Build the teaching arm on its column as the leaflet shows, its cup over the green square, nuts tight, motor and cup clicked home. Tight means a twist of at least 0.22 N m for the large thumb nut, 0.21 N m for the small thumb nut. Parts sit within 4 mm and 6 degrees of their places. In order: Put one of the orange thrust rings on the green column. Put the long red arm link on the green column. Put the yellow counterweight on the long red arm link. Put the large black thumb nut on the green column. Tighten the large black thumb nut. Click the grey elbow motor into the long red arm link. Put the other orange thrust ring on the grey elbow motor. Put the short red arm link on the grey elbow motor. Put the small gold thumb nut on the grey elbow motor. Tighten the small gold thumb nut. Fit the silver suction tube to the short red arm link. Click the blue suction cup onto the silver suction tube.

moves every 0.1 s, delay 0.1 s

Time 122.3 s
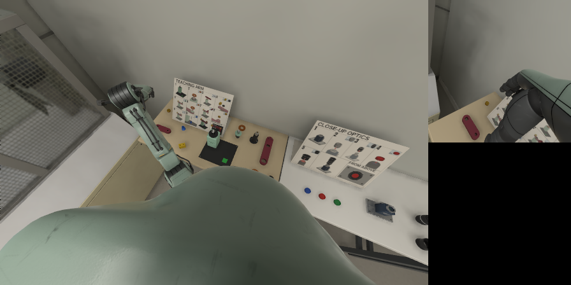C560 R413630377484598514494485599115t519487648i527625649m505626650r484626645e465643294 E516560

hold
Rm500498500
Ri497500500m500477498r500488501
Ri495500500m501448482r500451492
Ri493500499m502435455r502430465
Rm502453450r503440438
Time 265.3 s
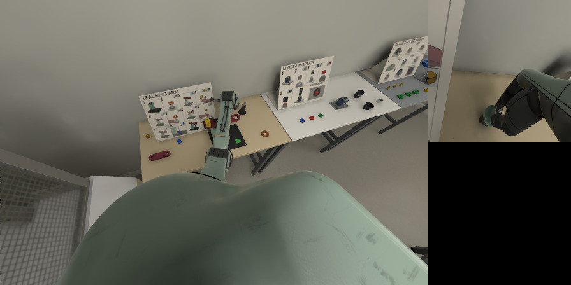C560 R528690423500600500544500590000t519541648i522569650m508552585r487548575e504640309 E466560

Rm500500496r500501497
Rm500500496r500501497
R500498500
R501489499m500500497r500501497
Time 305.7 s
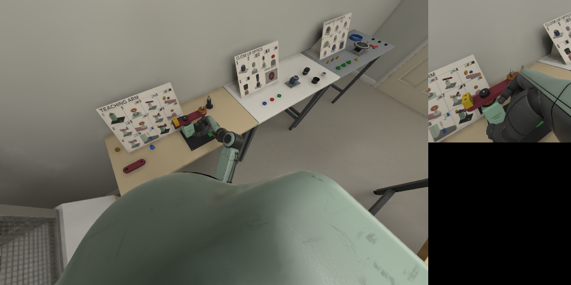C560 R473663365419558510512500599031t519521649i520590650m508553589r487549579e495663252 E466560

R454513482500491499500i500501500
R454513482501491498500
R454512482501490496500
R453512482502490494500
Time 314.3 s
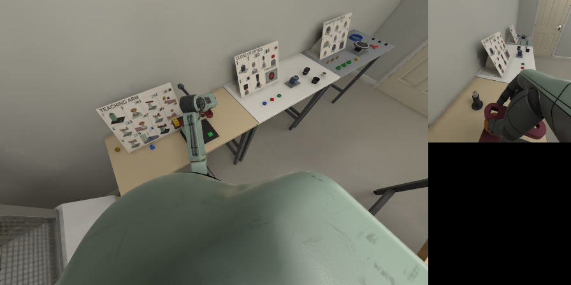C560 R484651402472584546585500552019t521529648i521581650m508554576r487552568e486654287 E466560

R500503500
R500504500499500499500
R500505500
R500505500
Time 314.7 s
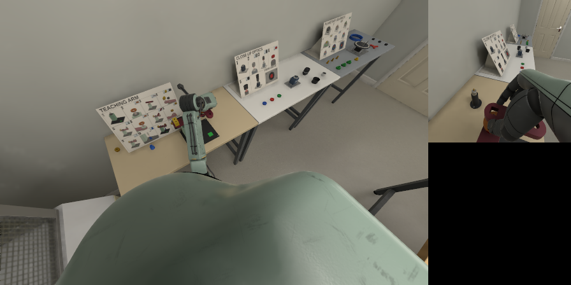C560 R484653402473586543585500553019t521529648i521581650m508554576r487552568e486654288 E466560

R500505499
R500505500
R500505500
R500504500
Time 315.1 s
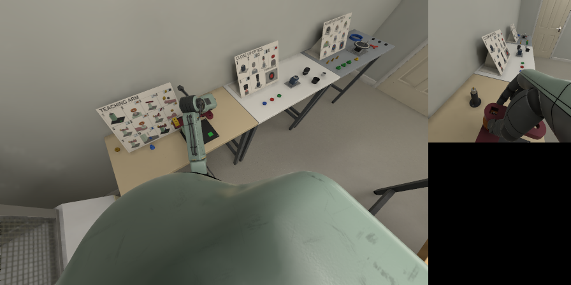C560 R484655402474586543585500553019t521529648i521581650m508554576r487552568e486654286 E466560

R500504500
R500505500
R500505499
R500506500t502530491
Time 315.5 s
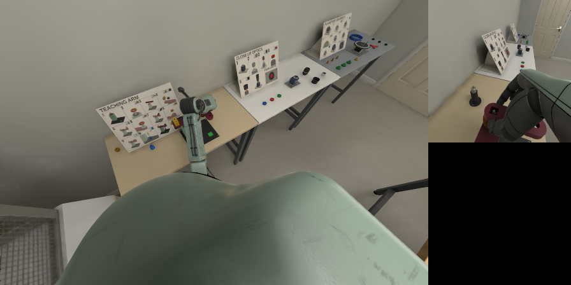C560 R484657402474586543585500553019t521529648i521581650m508554576r487552568e486655286 E466560

R500507501500499500500
R500506500500497500500
R501504500500497500500
R501502500
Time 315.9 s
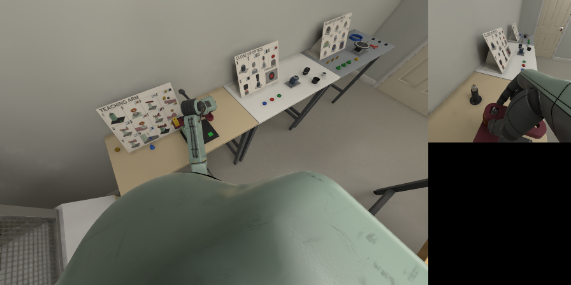C560 R484660402472586543584500554019t521529648i521582650m508554576r487552568e487656284 E466560

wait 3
Rt502523494i503478494
Rt501508499i501492499
Rt500499500i500501500
hold
hold
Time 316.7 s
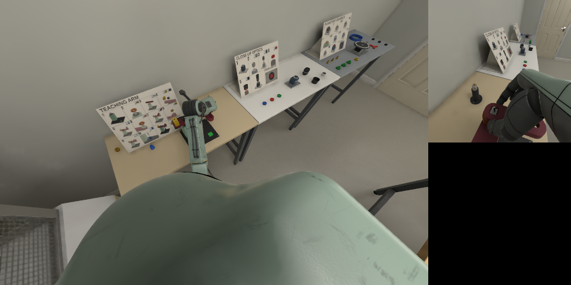C560 R484660402472586542583500555022t521527649i521583650m508554576r487552568e487656284 E466560

Rt500500499i500501500
Rt500498500i500503500
Rt499493500i499507500m500499504r500498503
Rt499493500i499507500m500499508r500497507
Rt499496500i499504500m500498509r500497508
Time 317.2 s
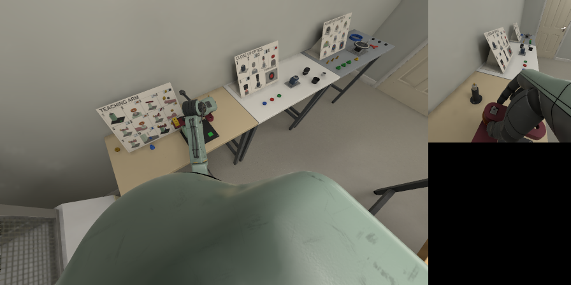C560 R484660402472586542583500555029t520523648i521588650m508553578r487551569e487656284 E466560

R500498500m500500507r500498507
R502490497m500500505r500499505
R504481494t500501500m500501504
R504478494r500500502
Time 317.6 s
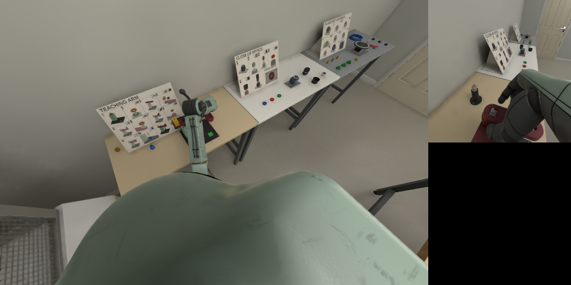C560 R485657401472586542583500555032t520520648i520591650m508552587r487548578e487656284 E466560

R503481495
R502489497
hold
hold
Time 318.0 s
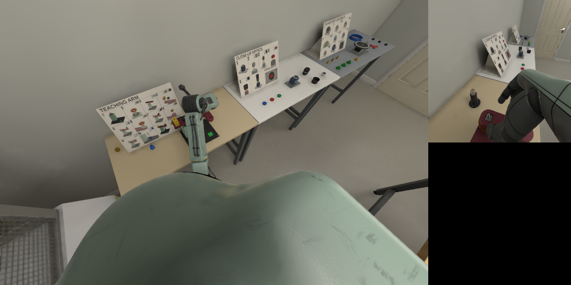C560 R486651399472586542583500555032t520521648i520591650m508553589r487548579e487655286 E466560

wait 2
Rt499496501i499505501
Rt499486502i499516502
Rt500476501i500525500
Rt501473498i501524498
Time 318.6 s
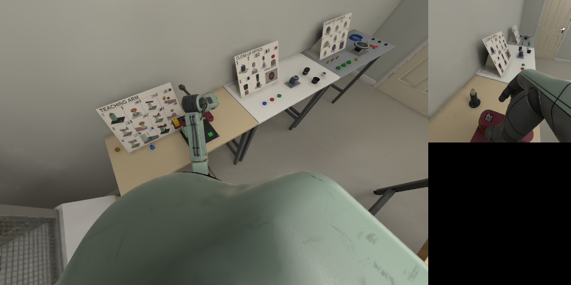C560 R486651399472586542583500555046t519512650i519602652m508553589r487548579e487655286 E466560

Rt501479497i501519496
Ri500510498
hold
hold
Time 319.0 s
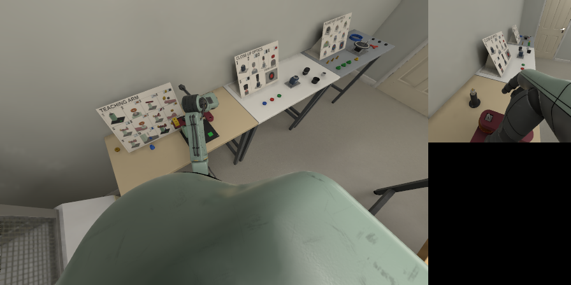C560 R486651399472586542583500555083t520487647i520625648m508553589r487548579e487655286 E466560

hold
hold
R489498490499496499500t500507501i500499500
R477495479498492498500t500510501i500495501
R469494471498490497500t500512501i500492501
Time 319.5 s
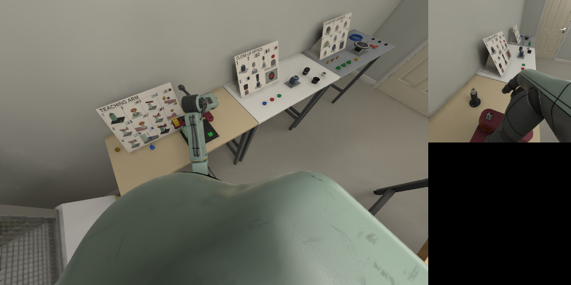C560 R484650397471587541582500557081t520488648i520625649m508553589r487548579e487655285 E466560

R464493467497489497500t500511500i500491501
R461493465497488497500t499511500i499490500
R461494465496487498500t499511500i499490500
R460496467496487498500t500510496i500490500
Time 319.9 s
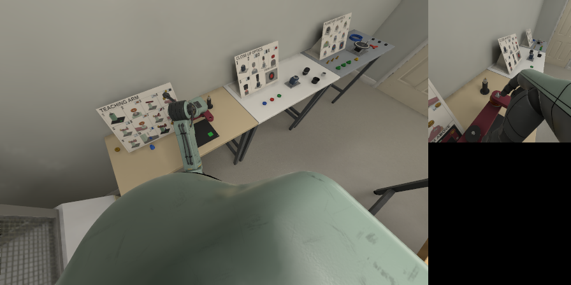C560 R469647383470589534572498570061t520503649i520613650m508553589r487548579e484657279 E466560

R459498468496487497500t500511490i500490497
R457501469496487497500t502511483i501489491
R455504472496487497500t501507487i501489486
R454508474497485496500t502505490i503491484
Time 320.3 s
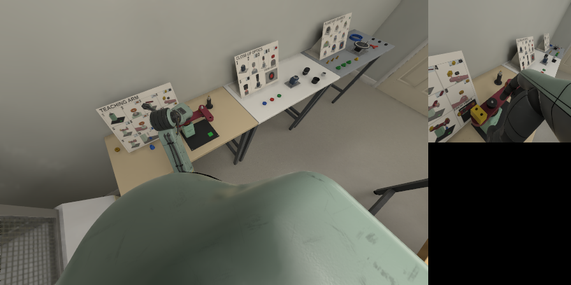C560 R451647369469592523557499582038t520518639i519599646m508553589r487548579e479658274 E466560

R454511476499484495500t501506495i502491489
R453514479500484495500i500500502
R453517480499484495500t501510497i500497503m500500498r500501498
R453519482499484495500t500499500i501498498m500499500r500500501
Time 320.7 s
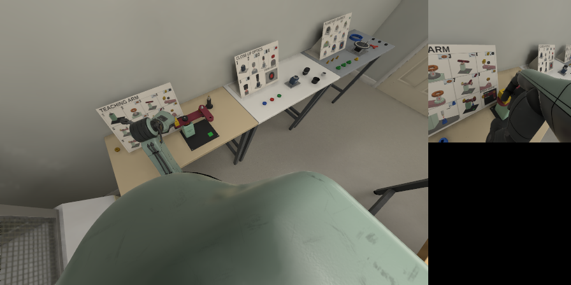C560 R430651358472595515537496593025t522526629i522588632m508553589r487548579e475659269 E466560

R453520484500484495500t500499501i501499495m500500501r500500501
R453521485500484495500t500498501i500501497
R453521485500485496500i500498499
R452521485500485496500t500504498i501492498m500500498r500500498
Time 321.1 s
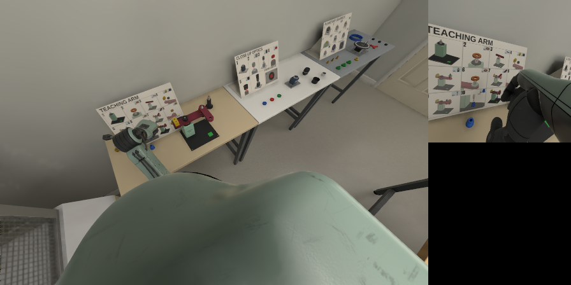C560 R410660350478597508513495599024t522527629i522587631m508553590r487548580e471659266 E466560

R452522485500485495500t500501500i500499500m500499500r499500500
R453522485499485495500i500500501r499500500
R453521485499485496500t500499501m500500501r500500501
R452521485500485496500
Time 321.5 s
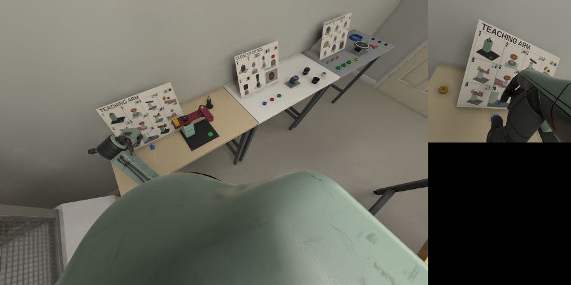C560 R389670343485599504490495599020t522529628i523584630m508552589r486548579e465657266 E466560

R452521485500484496500
R453522487500483495500
R454521489500483495500
R457519494500483495500
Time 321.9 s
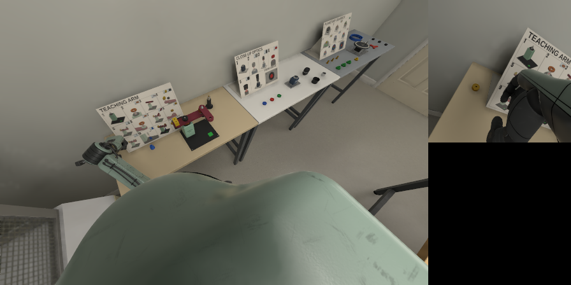C560 R369679337493600500466497594021t522528629i523584631m508552590r487548580e455654267 E466560

R461517500500484495500
R465516513500490498500
R468515524
R476511536
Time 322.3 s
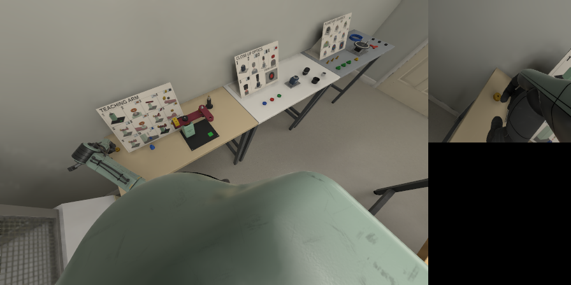C560 R351688337501600499447501585021t522528629i523584631m508553590r487548580e444647273 E466560

R485507545
R493509538
R498513524
R499510511
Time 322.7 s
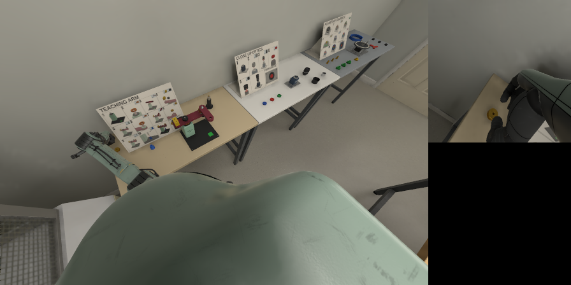C560 R344692353501600499446502584021t522528629i523584631m508553590r487548580e435636283 E466560

R500504504
hold
hold
hold
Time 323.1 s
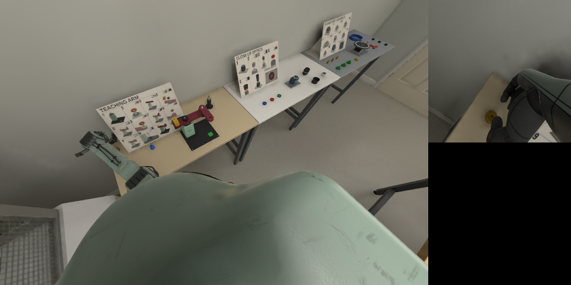C560 R344695356500600499447501585021t522528629i523584631m508553590r487548580e435635285 E466560

hold
R500508500501500500500
R501517500
R501520500
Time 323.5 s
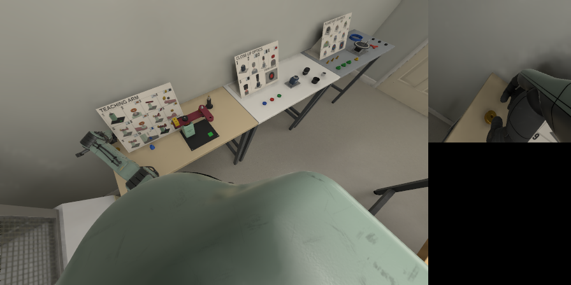C560 R343696356500600500447500585021t522528629i523584631m508553590r487548580e434635284 E466560

R501518501
R500516501
R500513500
R500507500
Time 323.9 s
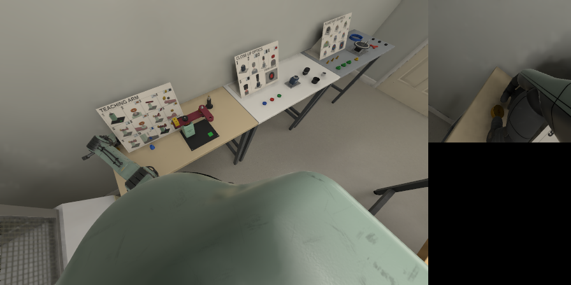C560 R344705356500600500447500585021t522528629i523584631m508553590r487548580e434635285 E466560

hold
R500500500
Rt500502500i500498500
Rt500505500i501495500
Ri501495500
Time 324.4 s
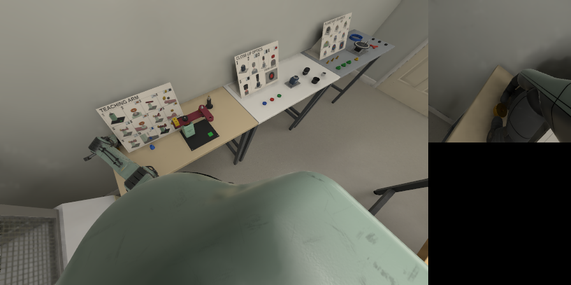C560 R344707356500600500447500585019t522529629i523583631m508553590r487548580e434634285 E466560

Ri501495500
Rt500502500i500495500
Ri500495500
Rt500498499i500499499
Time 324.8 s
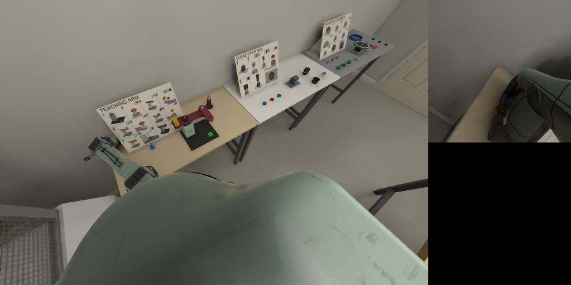C560 R344707356500600500447500585012t522533629i523577631m508553590r487548580e434634285 E466560

Rt500501499i500497498m500500498r500500498
Rt501505498i501495497m500499496r500500496
Rt501507498i501494498
Rt500507498i501493498m500500496r500500496
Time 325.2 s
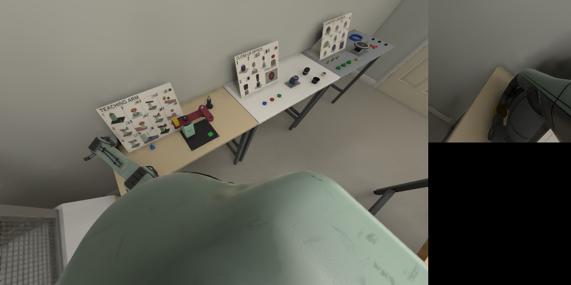C560 R344707356500600500447500585011t523534628i524576630m508552587r487548577e434634285 E466560

Rm500500496r500500497
Rt500507497i501492497m500500496r500500497
Rm500500496r500501497
Rm500500496r500501497
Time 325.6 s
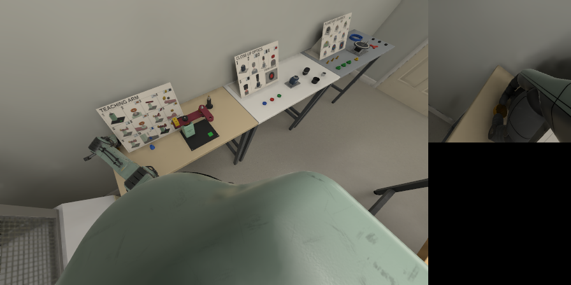C560 R344707356500600500447500585011t522534629i523576631m508552582r487548573e434634285 E466560

R501499499
R501489496m500500497r500501497
R502479491
R504476479m500501498r500501498
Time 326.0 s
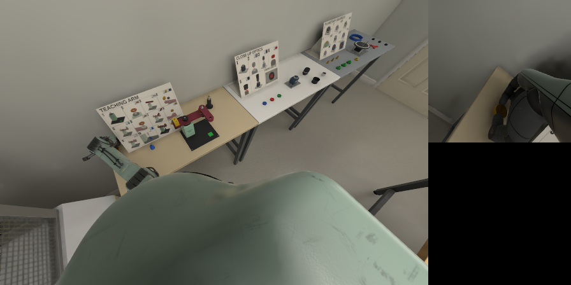C560 R344703355500600500447500585011t523534629i523576631m508552578r486550570e435636284 E466560

R506480467r500501498
R511480465
R517478468m500501499r500501499
R525476476499498499500
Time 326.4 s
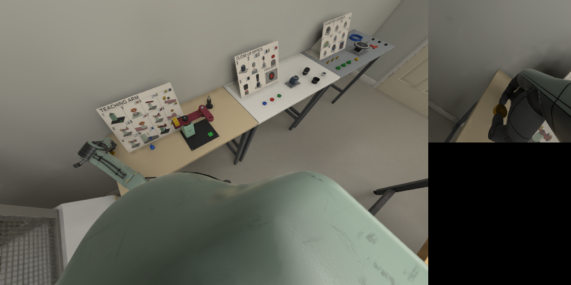C560 R348694342499600501447499585011t523534629i523576631m508553577r486551567e441644276 E466560

R536475492499493499500
R543475507499489499500
R545477517499487499500
R545479523499487499500
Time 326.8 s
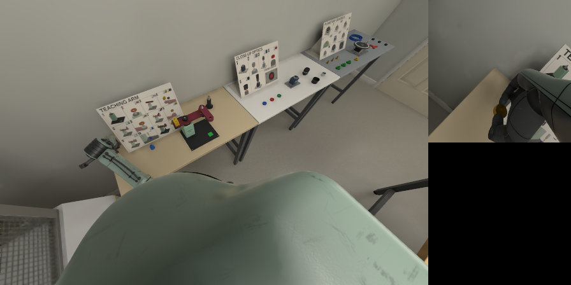C560 R364683340499600501437499578011t523534629i523576631m508554576r486552567e452652271 E466560

R544480526499488499500
R543481526499489499500
R543481527499490499500
R544481528500490499500
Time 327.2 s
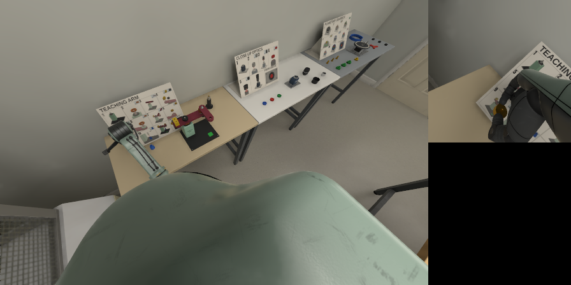C560 R383674350500600500424500565011t523534629i523576631m508554576r486552567e462653276 E466560

R544481528500489500500
R544481527499489500500
R544481527499489499500
R543481527500490499500
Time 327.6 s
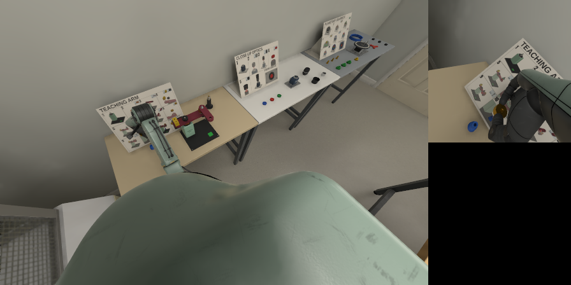C560 R402666362500600500415499552011t523534629i523576631m508554576r486552567e468652285 E466560

R543481528500490499500
R544482528499489499500
R544484527499489500500
R544486527500490500500
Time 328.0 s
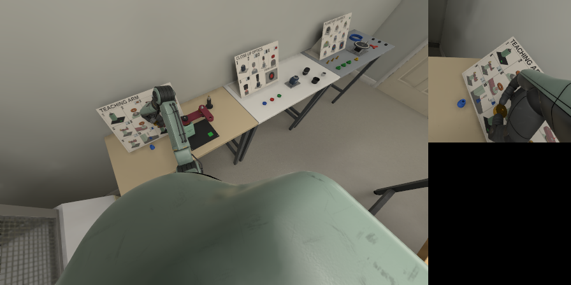C560 R422658374500600500407500537011t523534629i523576631m508554576r486552567e474647297 E466560

R545488527500490499500
R545489527500490499500
R545491528500491500500
R545494528500492500500
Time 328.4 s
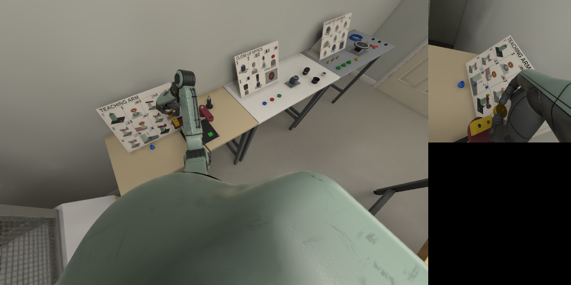C560 R442653386500600501402500522011t523534629i523576631m508554576r486552567e482640309 E466560

R546496528500492499500
R545497528500492499500
R545498528500492500500
R544499527500493500500
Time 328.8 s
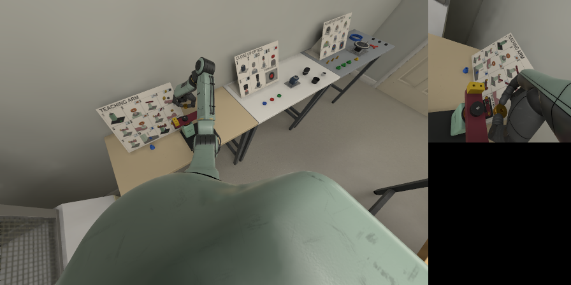C560 R462651399500600500400500509011t523534629i523576631m508554576r486552567e492630321 E466560

R542500525500493499500
R537501522501493499500
R526506516501495499500
R515511509
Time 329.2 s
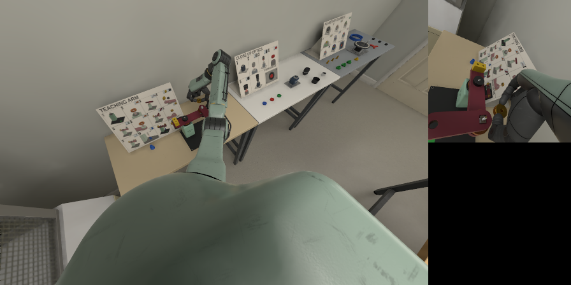C560 R479652409499600500400499498011t523534629i523576631m508554576r486552567e501615331 E466560

R506509503
hold
hold
R500499500
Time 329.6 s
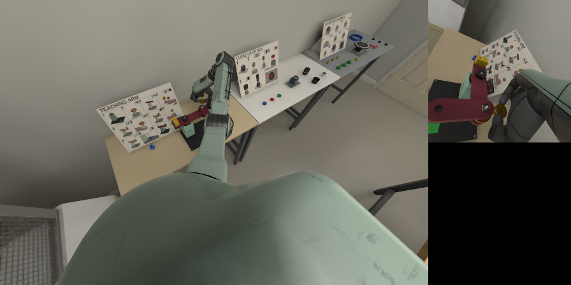C560 R482655410500600500400500497011t523534629i523576631m508554576r486552567e503612332 E466560

R500500499
R499500493
R499501486
R499502484
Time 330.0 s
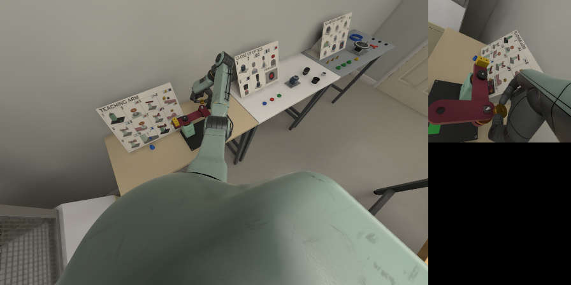C560 R482655408500600500400500497011t523534629i523576631m508554576r486552567e503614331 E466560

R500502487
R500501493
hold
hold
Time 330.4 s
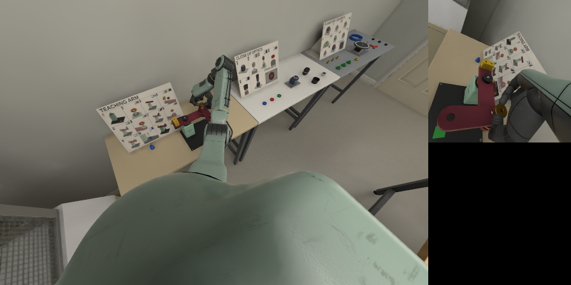C560 R482656404500600501400500498011t523534629i523576631m508554576r486552567e503620327 E466560

hold
hold
R500500500500499500500
R500503500
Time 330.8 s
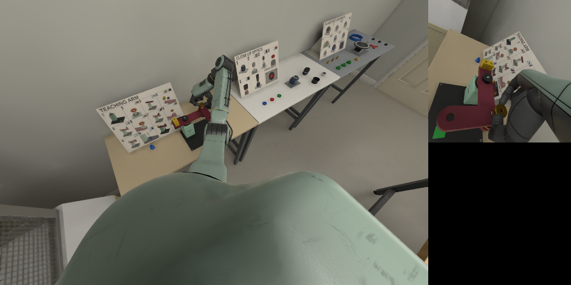C560 R482656404500600500400500497011t523534629i523576631m508554576r486552567e503620327 E466560

R500505500
R500506500
R500505500
R500505499
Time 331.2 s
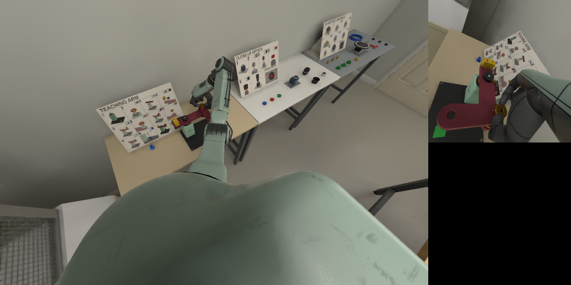C560 R482658404500600500400500497011t523534629i523576631m508554576r486552567e503620327 E466560

R500504499
hold
R500500500
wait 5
R500500500500515500500t500507497
